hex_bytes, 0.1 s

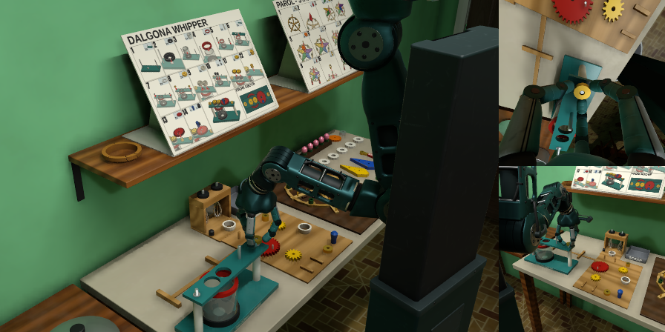R 18 754 1085, 0 100 0, 68 0 -73, 30, tips 0 -23 152, 20 12 152, -20 12 152. Base. Camera 1698, 0 45 89, 100 0 0

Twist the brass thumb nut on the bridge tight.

800800800800800800D9880080D8007EE7F68008127F6800800800800
